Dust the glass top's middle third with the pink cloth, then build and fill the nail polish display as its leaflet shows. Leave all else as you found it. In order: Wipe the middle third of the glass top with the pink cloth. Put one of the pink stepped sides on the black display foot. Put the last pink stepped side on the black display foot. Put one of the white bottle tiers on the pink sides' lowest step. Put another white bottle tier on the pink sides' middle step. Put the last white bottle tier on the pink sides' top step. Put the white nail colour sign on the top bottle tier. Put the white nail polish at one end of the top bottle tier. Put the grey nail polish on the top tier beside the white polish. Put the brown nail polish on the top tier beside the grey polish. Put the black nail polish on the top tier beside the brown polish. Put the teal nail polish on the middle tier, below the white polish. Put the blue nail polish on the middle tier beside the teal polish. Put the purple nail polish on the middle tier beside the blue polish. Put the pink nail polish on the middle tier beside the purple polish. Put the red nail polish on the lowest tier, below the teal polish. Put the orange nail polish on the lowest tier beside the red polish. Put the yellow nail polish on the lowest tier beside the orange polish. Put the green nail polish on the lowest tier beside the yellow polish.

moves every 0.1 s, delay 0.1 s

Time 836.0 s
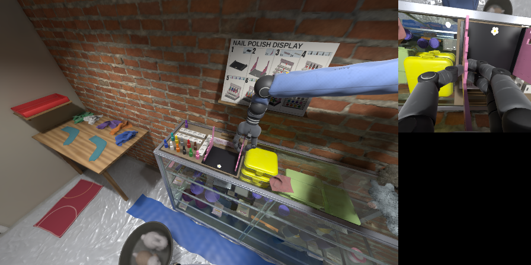C540 R561641380490599493408494539001t500488675i515512677m485511678e654522328 E500540

R500502502
R500502501501500500500
R499501498503500499500
R498501496505500498500
R497501495505500498500
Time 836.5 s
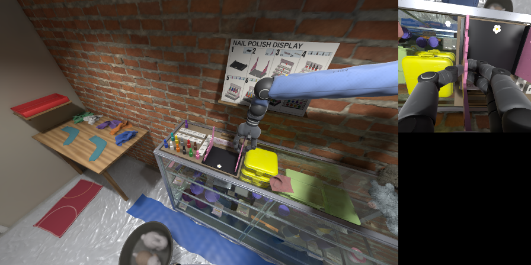C540 R561642380491599495408494539001t500488675i515512677m485511678e654522328 E500540

R497502496504500498500e499498500
R497503497e499500501
R498503498
R499504498
R499502498
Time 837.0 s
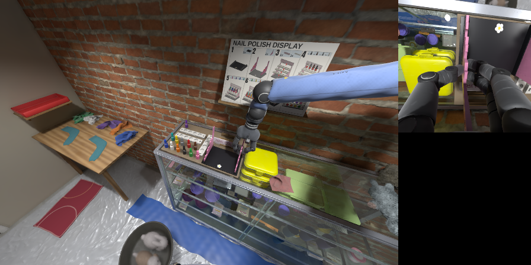C540 R560645380493600500408494539001t500488675i515512677m485511678e654523329 E500540

hold
R499498499
hold
hold
hold
hold
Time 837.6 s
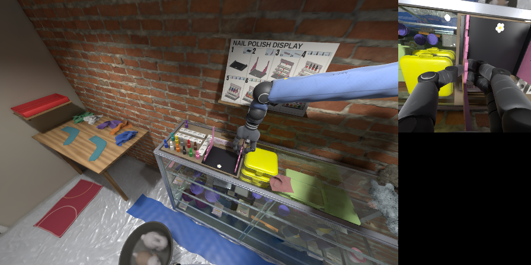C540 R560645380493600500408494539001t500488675i515512677m485511678e654523329 E500540

hold
R499498498t500504499i500495498m500495498
Rt500500499i500499500m500499500
Rt500499500i500502500m500502500
R498498499t500498500i500503500m500503500
Rt500497500i500504500m500504500
Rt500491500i500508500m500509500
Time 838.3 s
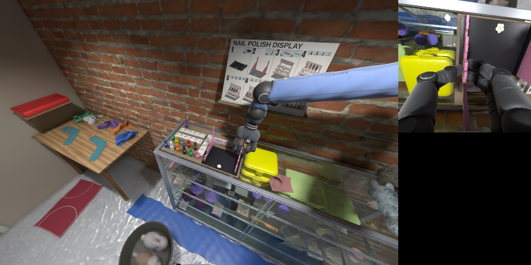C540 R560644380493600500408494539005t500486676i515514678m485514678e654522329 E500540

Rt500483501i500516500m500517500
Rt500482501i500517500m500518500
hold
Ri500507500
hold
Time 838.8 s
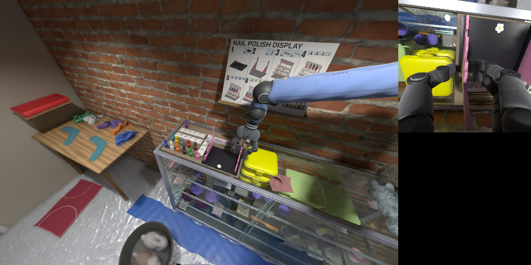C540 R560644380493600500408494539044t500466677i515532678m485533678e654522329 E500540

Rt500499500
R497494494
R494486487
R487476483500498500500
R478467483500495500500
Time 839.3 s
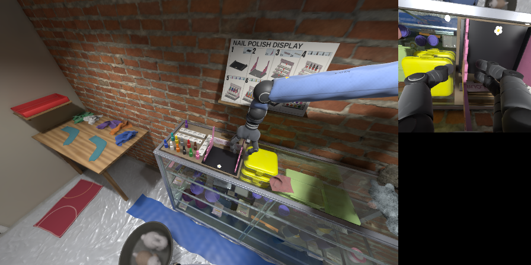C540 R559641376493600500408494539046t500465677i515534678m485534678e654520327 E500540

R464471493500489499500e479480514
R448486506500482499500e458484532
R438499516500477499500e447491541
R436503518500476499500e445496540
R437503517501476500500e445497535
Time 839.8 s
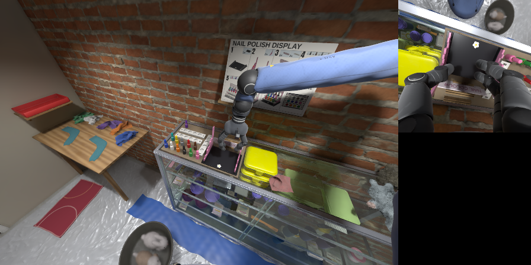C540 R536633378495600499401495511047t500465677i515534678m485534678e632512344 E500540

R438502516502476500500e444497532
R439500516502476500500e444496528
R439500519501475500500e441498526
R444502528501474500500e443499522
R453502540501473500500e446500518
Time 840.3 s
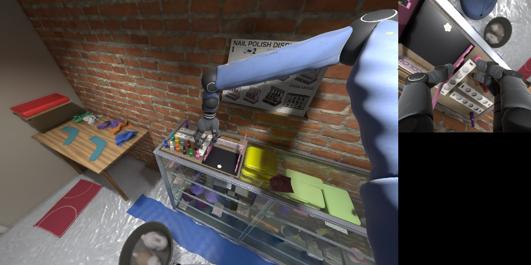C540 R504634388497600497406496466047t500465677i515534678m485534678e599510358 E500540

R465501551502472500500e451500514
R479501558502474500500e458500510
R489500561502476500500e461501508
R492500563502476500500e458501507
R492504560502477500500
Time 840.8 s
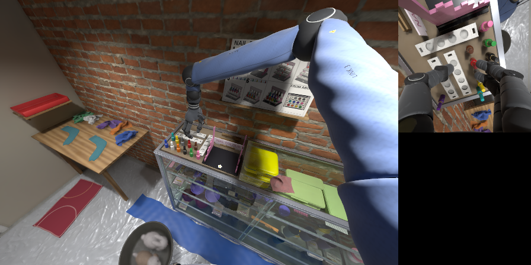C540 R491636416498600497432496426047t500465677i515534678m485534678e575509363 E500540

R492511556502479500500
R494521544503483500500
R496530529503489499500
R499533515502494499500
R501530506
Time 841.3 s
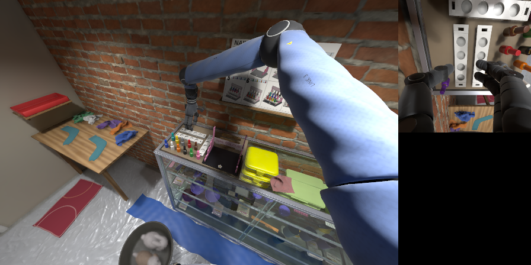C540 R487646440499600497458497409047t500465677i515534678m485534678e559518367 E500540

R501520500
hold
hold
R499498499
hold
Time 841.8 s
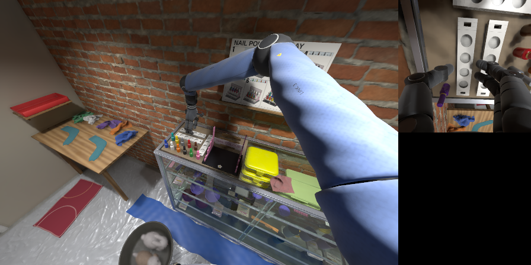C540 R487653441499600498459498409047t500465677i515534678m485534678e558522368 E500540

hold
hold
R499499499
R499499499
R498499499
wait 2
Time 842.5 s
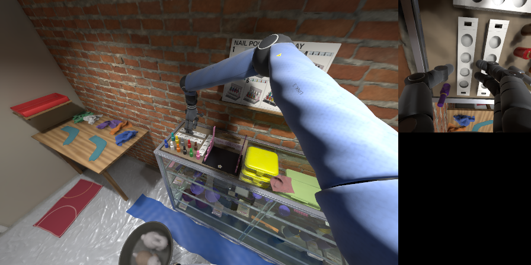C540 R487654441499600498459498409047t500465677i515534678m485534678e558522368 E500540

R499499499
R499501499
R499504499500499500500
R498505498
R498504498e501515503
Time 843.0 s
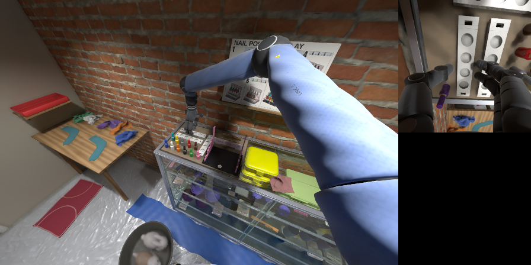C540 R487656441499600498459498409047t500465677i515534678m485534678e558523369 E500540

R498504498
R499505499
R499504499
R499504498
R499504498
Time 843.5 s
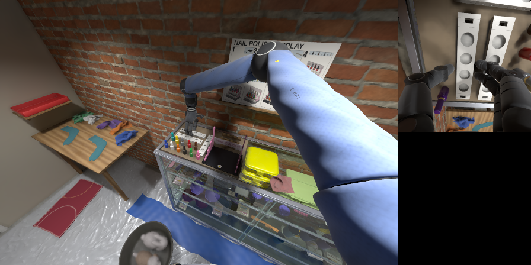C540 R487658441499600498459498409047t500465677i515534678m485534678e559527369 E500540

R499504499
R499503499
R499498498
hold
R499498499
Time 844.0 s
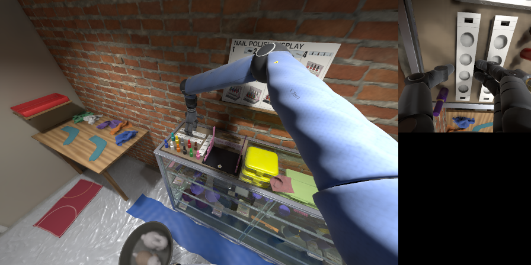C540 R487659441499600499459499409046t500465676i515534678m485534678e559528370 E500540

hold
hold
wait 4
R499500499
R499502500
R499502500
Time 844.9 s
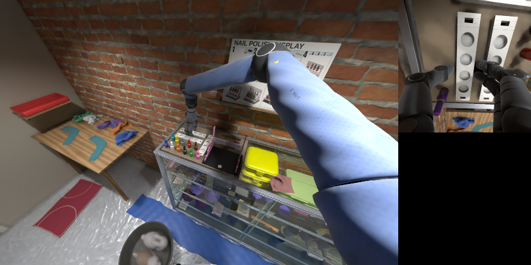C540 R487659441499600499459498409046t500465676i515534678m485534678e559528370 E500540

R499498498
hold
R499498499
hold
hold
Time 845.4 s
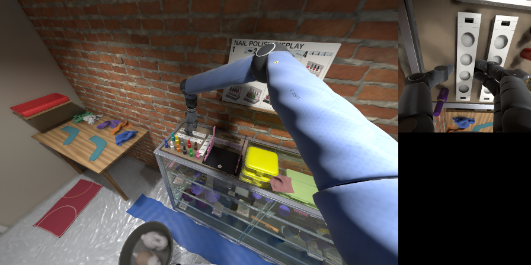C540 R487659441499600498459498409046t500465677i515534678m485534678e559528369 E500540

hold
R499498499t500505500i500496500m500495500
hold
Rt500505500i500496500
Rt500505500i500496500m500495500
Rt500505500i500496500m500499500
Rt500502500i500499500m500499500
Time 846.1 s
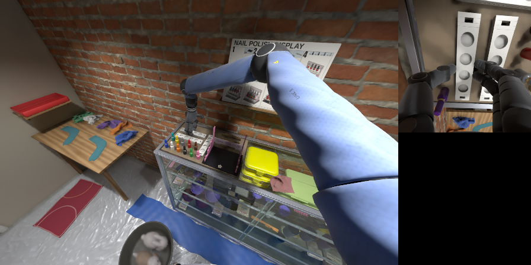C540 R487659441499600498459498409033t500472676i515529678m485528678e559528369 E500540

Rt500507498i500495499m500494499
Rt500513495i500491497m500489497
Rt500515494i500488496m500487496
Ri500489497
Rt500515495i500488497m500487496
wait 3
R499490499
R499479498
R499465496t500512496m500489497
R500455492t500506499i500494499m500494499
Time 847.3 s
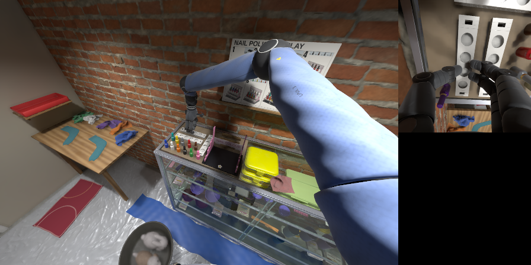C540 R487649440499600499460498409008t500486671i515518675m485516674e560523368 E500540

R501448483500500500500t500493505i500503503m500504503
R498511500t500494505i500502503m500503503
Rt500497504i500501503m500502503
Ri500497501m500498501
Rt500504500i500496500m500497500
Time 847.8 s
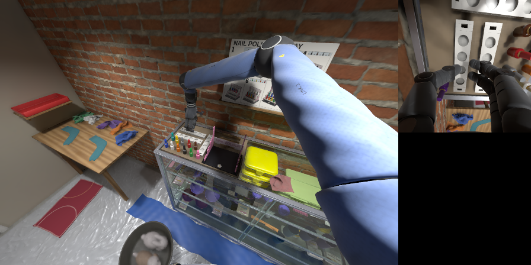C540 R487649441499600498459498409013t500483676i515518678m485518678e560523368 E500540

Rt500505500i500495500m500496500
Ri500495500m500496500
Rt500504500i500495500
Rt500504500i500495500m500496500
R499502500t500504500i500495500m500496500
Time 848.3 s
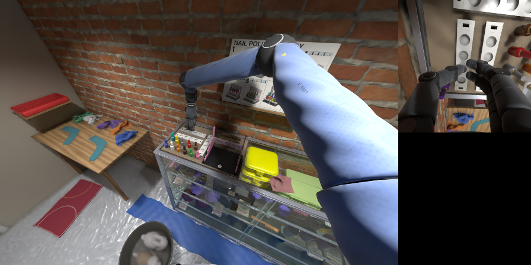C540 R487649441499600499459498409001t500489676i515511678m485513678e561522369 E500540

R502506501500501500500t500503500i500495500m500496500
R504508501500502499500m500496500
R503505500i500499500m500499500
R499501498501501500500t500507497i500495498m500496498
Rt500512494i500491495m500492496e497500500
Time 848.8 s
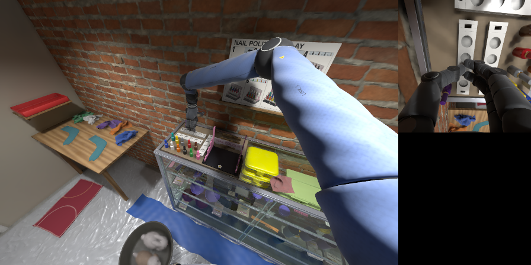C540 R488652441500600499458499409000t500492676i515507678m485508677e561524368 E500540

R499499498t500515493i500488495m500490496
hold
R499501499i500490496m500492497
R499507501499500500500
R499513502t500511495
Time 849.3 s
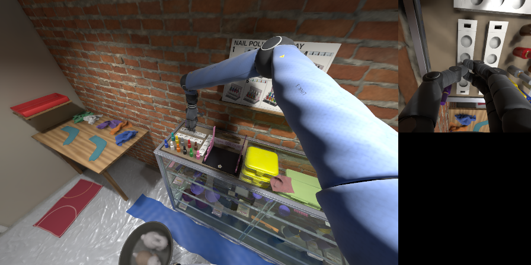C540 R488654442499600498457498410000t500496675i515505677m485506676e560524369 E500540

R498513501
R498510499t500510495i500491496m500493497
R498508498
R498510497i500490496
Rt500511495i500489495m500491496
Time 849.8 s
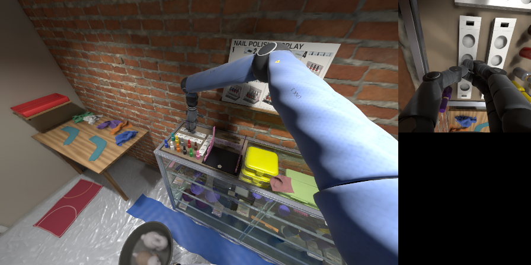C540 R488657443499600499457499410000t500497674i515505677m485506677e559528370 E500540

R498510498
hold
R498510497
R498508496
R498501496t500509496
R498494497
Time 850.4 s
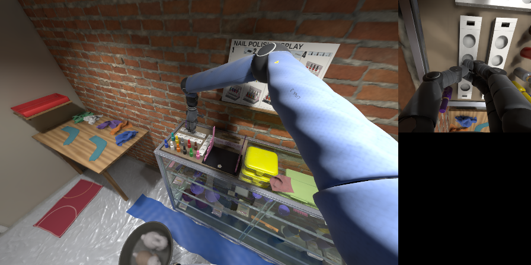C540 R488657443499600499457499410000t500497674i515505677m485506677e559528370 E500540

R498487497t500510495
R498483497t500510495i500490496m500492497
R499487497
Rm500493497
Rt500508496i500492496m500494497
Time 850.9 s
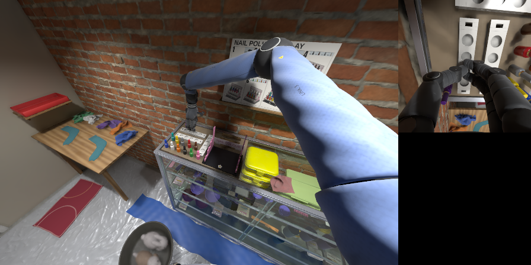C540 R488652442499600498457498410000t500496675i515505678m485506677e560524369 E500540

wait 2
Rt500509496i500491496m500493497
Rt500510495
Rt500509495
Rt500509496
hold
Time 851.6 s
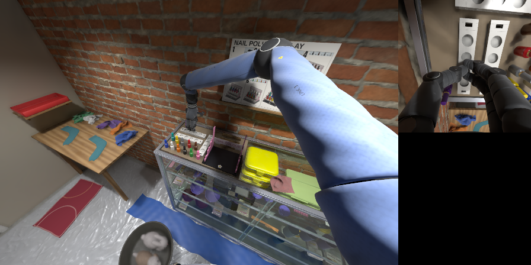C540 R488652442499600498457498410000t500496675i515505677m485506677e560524369 E500540

hold
Rt500508496i500492496m500494497
Ri500492497m500494498
hold
hold
Rt500506497i500493497m500495498
Rt500505497i500494497m500496498
hold
Rt500506497i500493497m500495498
Rt500509496i500492496m500493497
Ri500491496
Ri500492496
Rt500508497i500493497m500494498
Rt500507497m500495498
Rt500506497i500494497
Rt500504498i500496498m500497499
Ri500495498
Rt500505497m500496498
hold
Ri500494497
Rt500508496i500492496m500494497
Rt500509496m500493497
Rt500510496i500491496
Rt500509496
Rt500507497i500493497m500494498
Rt500505497i500494497m500496498
hold
hold
Rt500508496i500492496m500493497
Rt500510495i500491496m500492497
hold
Rm500493497
Rt500508496i500492496m500494497
hold
hold
Rt500509496m500493497
hold
hold
Rt500508496m500494497
Ri500493497m500494498
hold
hold
Rt500507497m500495498
Rt500506497i500494497
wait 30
R499506499
R499512499
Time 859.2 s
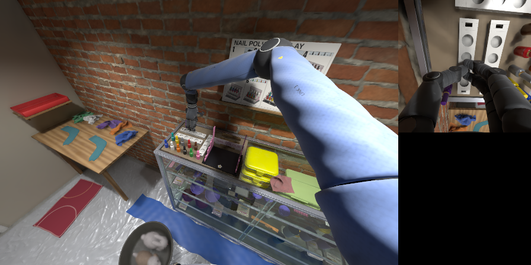C540 R488653442499600498457498410000t500496675i515505677m485506677e560525369 E500540

R499514498
R499509499
R499508498t500507497i500492497m500494497
R499511497t500509496i500491496m500492496
Rt500510496i500489496m500491496
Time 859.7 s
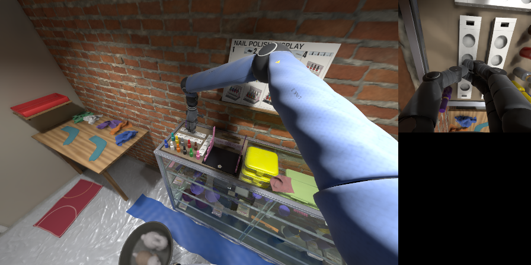C540 R488657443499600499457499410000t500497674i515506677m485506677e560528370 E500540

Rt500510495i500489495
hold
hold
R498503496t500509496
R498496496
R498489497
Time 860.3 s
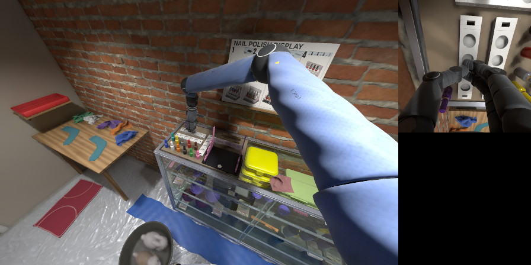C540 R488656443499600499457498410000t500497674i515505677m485506677e559528370 E500540

R499484497
R499486497t500510496i500491496m500492497
hold
R499498498t500508496i500492496m500494497
Rt500504498i500495498m500497498
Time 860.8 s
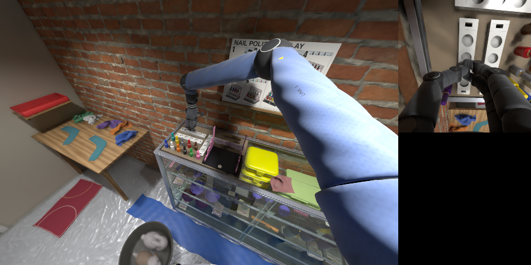C540 R488652442499600499457498410000t500497675i515505677m485506677e560525369 E500540

Rt500503498
Rt500506497i500493497m500495498
Rt500507497m500494498
Rt500508496i500492496m500493497
Rt500507497i500493497m500494498
Rt500506497m500495498
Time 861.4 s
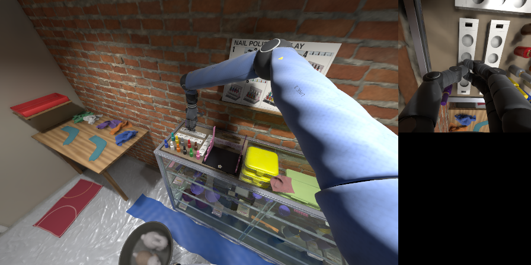C540 R488652442499600498457498410000t500496675i515505678m485506677e560525369 E500540

R499499499
Rt500505498i500494498
hold
Ri500494497m500496498
Rt500503499i500496498m500497499
hold
Rt500504498
Rt500503498
Rm500497499
Rt500504498i500495498m500496498
Rt500506497i500494497m500495497
hold
Rt500507497i500493497
Rt500509496i500492496m500493497
hold
Rt500507497m500494498
Ri500493497
Rt500506497m500495498
Rt500505498i500494498
Rm500496498
Ri500494497
Rt500503499i500496498m500497499
hold
hold
Rm500498499
Rt500502499i500497498
hold
Rt500503498i500496498
Rt500505498i500495498m500496498
Rt500506497i500494497m500495497
Ri500493497m500494497
Rm500495498
Rt500507497i500492497m500494498
hold
Rt500506497i500493497m500495498
Rt500503499i500495498m500497499
Ri500496498
hold
Rt500502499i500497498m500498499
hold
Ri500496498
Rt500504498i500495498m500496498
Rt500505498i500494498
hold
hold
Rt500503499i500496498m500497499
Rt500502499i500497498m500498499
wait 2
Rt500504498i500495498m500496498
Rt500505498i500494498m500495498
hold
Rm500496498
Rt500503499i500496498m500497499
Rt500502499i500497498m500498499
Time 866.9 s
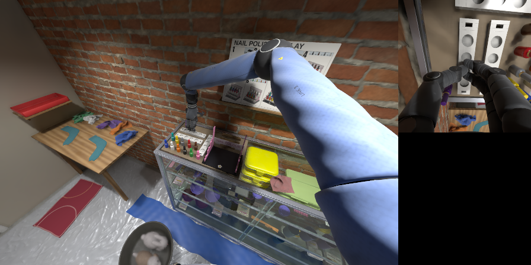C540 R488652442499600498457498410000t500496675i515505678m485506677e560525369 E500540

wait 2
Rt500504498i500495498m500496498
Rt500505498i500494498m500495498
hold
Rt500504498m500496498
Rt500502499i500496498m500497499
Rm500498499
Rt500503499m500497499
Rt500504498
Ri500495498
Rt500503498i500496498
Ri500495498
Rt500504498m500496498
Rt500506497i500494497m500495497
Ri500494497
Rt500507497i500493497m500495498
Rt500509496i500492496m500493497
hold
R499500499t500507497i500493497m500494498
R499506499t500506497
R499512499i500494497m500495498e492509502
R499513499t500505498i500495498m500496498e492510502
R499509499
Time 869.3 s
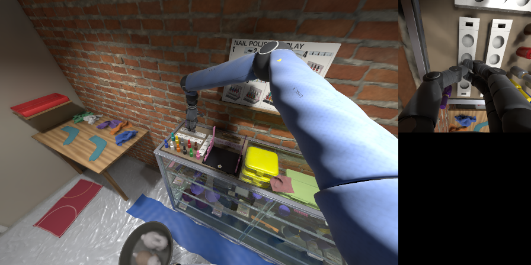C540 R488656442499600498457498410000t500496675i515505678m485506677e559527369 E500540

R498508498t500505498i500493497m500495498
R498511497t500506497m500494497
R498512497t500507497i500492496m500493497
Rt500508496i500490495m500491496
R498511497t500509496i500489495m500490496
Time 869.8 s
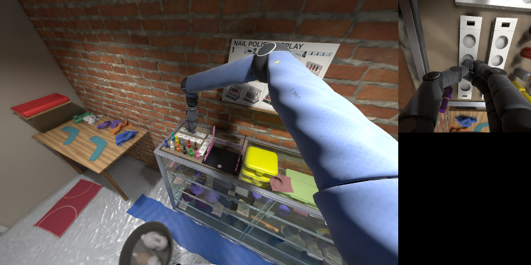C540 R488657444499600499457499410000t500498673i515506677m485506677e559528371 E500540

hold
R498509496
R498503496
R498496496
R498489497m500491496
R498484497
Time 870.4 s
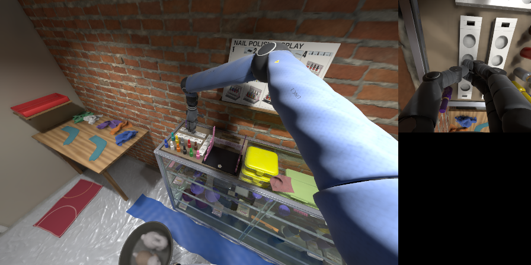C540 R488656443499600498457498410000t500497674i515505677m485505677e559526369 E500540

R499486497t500509496i500491496m500493497
hold
Rt500508496i500492496
Rt500507497i500493497m500494497
hold
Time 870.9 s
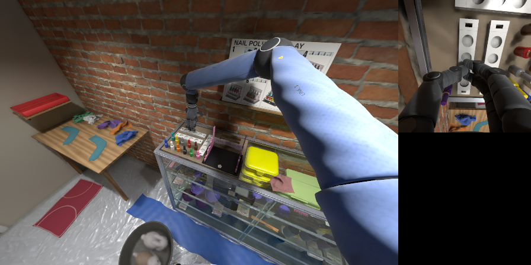C540 R488652442499600498457498410000t500497674i515505677m485506677e560525369 E500540

hold
Rt500506498i500493497m500495498
hold
Rt500505498i500494497
Rt500502499i500496498m500497499
Rt500501499i500497498m500498499
Rt500502499i500496498
Rt500504498i500495498m500496498
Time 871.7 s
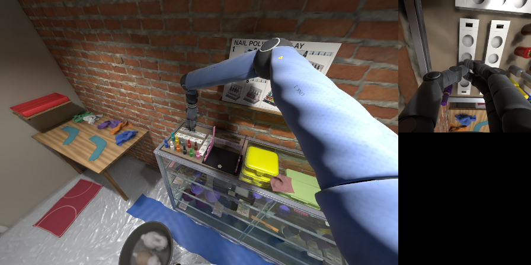C540 R488652442499600498457498410000t500497674i515505678m485506677e560525369 E500540

Rt500506497i500493497m500494497
hold
hold
Ri500493497
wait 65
R498506499
R498512498
R498513498
R499509499
R499508498t500507497i500492496m500493497
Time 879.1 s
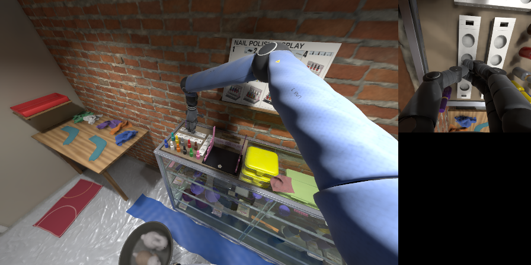C540 R488657442499600498457498410000t500498674i515505678m485506677e559528370 E500540

R499511498t500508497i500491496m500492497
Rt500508496i500490495m500491496
R498511497t500509496i500489495m500490496
hold
Rt500508497
R498509496
